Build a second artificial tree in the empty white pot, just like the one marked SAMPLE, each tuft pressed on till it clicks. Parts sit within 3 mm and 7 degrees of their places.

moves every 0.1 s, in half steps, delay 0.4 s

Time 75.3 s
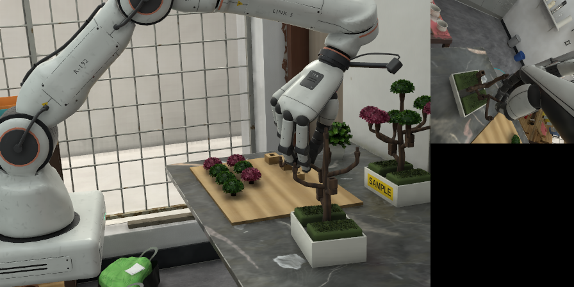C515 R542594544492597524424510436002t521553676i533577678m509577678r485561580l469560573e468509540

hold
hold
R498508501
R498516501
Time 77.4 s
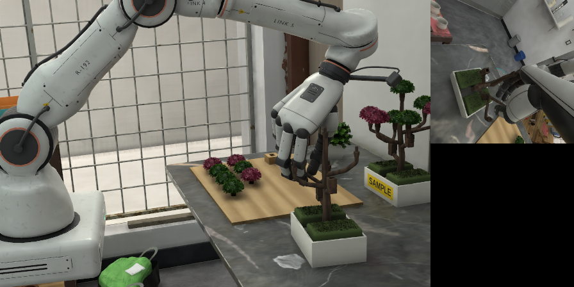C515 R541600545492597525424510436020t521545676i534586678m509587678r485558587l469557579e469510540

R494426506504486500500
R495432516507470501500
R496446527512456501500
R495468537514446501500
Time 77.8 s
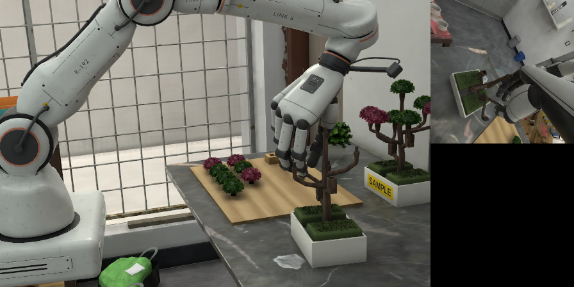C515 R541592544492597525425511434020t521545676i534587678m509587678r486557593l470556584e467508540

R494484540513440500500
R495494546513438500500
R496498548512440498500
R498502551512438498500
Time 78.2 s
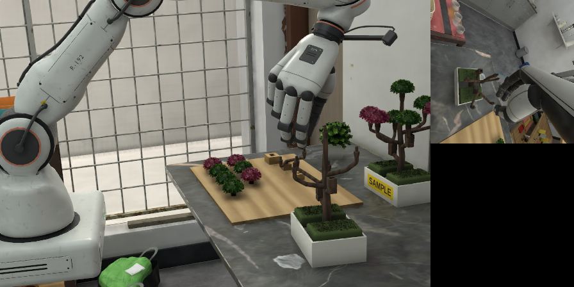C515 R540580550484594529448517416020t521545676i534587678m509587678r486557593l470556584e462504542

R499502553512440496500
R503502560511440494500
R507502567511440494500
R511500574511440494500
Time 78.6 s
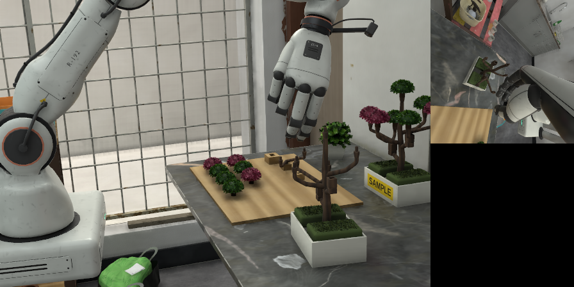C515 R539580560470591527492526404020t521545676i534587678m509587678r486557593l470556584e457501546

R514502581510440493500
R514502585511440492500
R515502587511440492500
R516506589511440492500
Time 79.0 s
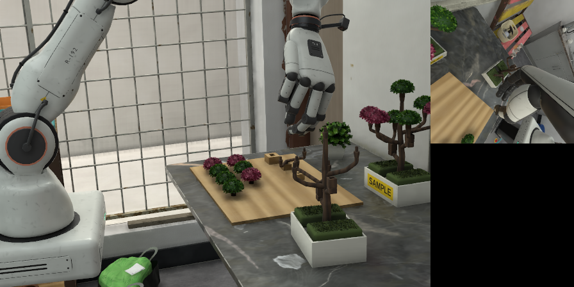C515 R541580574461590517536533413020t521545676i534587678m509587678r486557593l470556584e454500551

R515512590511440492500
R513518586513440491500
R508524582513440491500
R506530579510440490500
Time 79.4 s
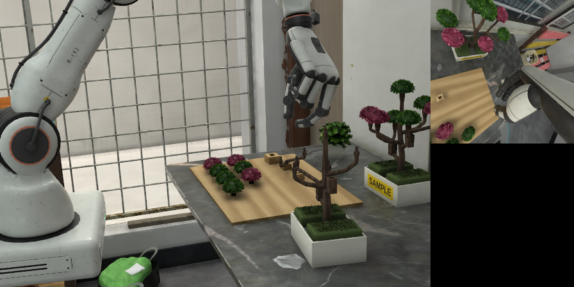C515 R544582593459591504573535441020t521545676i534587678m509587678r486557593l470556584e453501557

R506534579509440488500
R504536575508440486500
R503538573506440485500
R500540568505442484500
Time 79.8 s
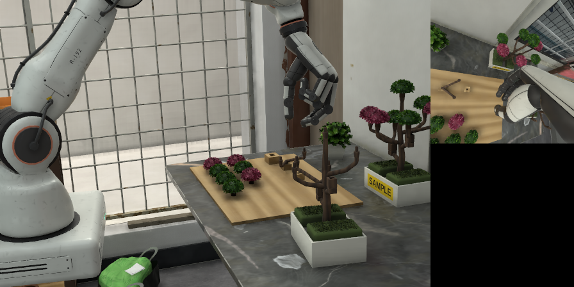C515 R547587611464593491593534483020t521545676i534587678m509587678r486557593l470556584e452502561

R497546565505442484500
R496548564506442481500
R497550561505444479500
R495546553503452480500
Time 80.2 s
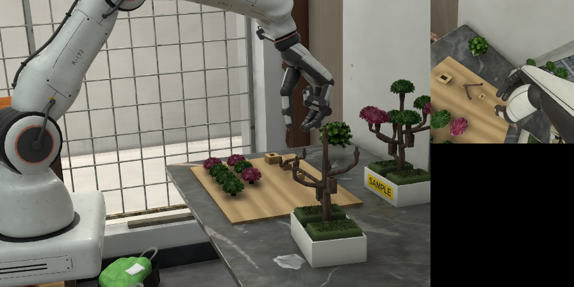C515 R550596626480596479592526528020t521545676i534587678m509587678r486557593l470556584e452504565

R493542542502462483500
R494536526503476489500
R493532513504488495500
R497518504
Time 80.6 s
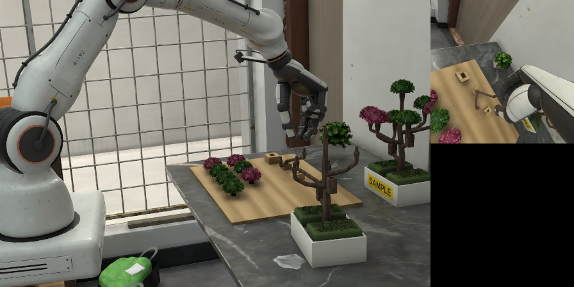C515 R550607640502597475575515564020t521545676i534587678m509587678r486557593l470556584e451505569

hold
hold
hold
R501514497
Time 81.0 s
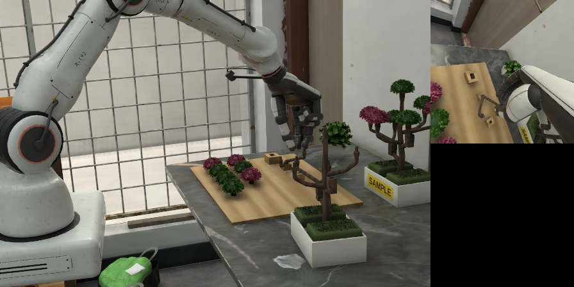C515 R550614644510597476567511573020t521545676i534587678m509587678r486557593l470556584e452506570

R502530499
R501534497
R499524498501500497500
R498516496
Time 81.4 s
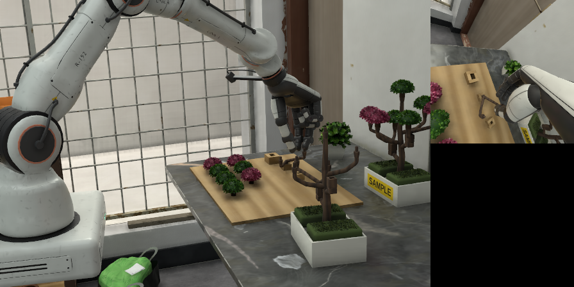C515 R550615644510597477567510573020t521545676i534587678m509587678r486557593l470556584e452507570

R497510499
R499506498
hold
hold
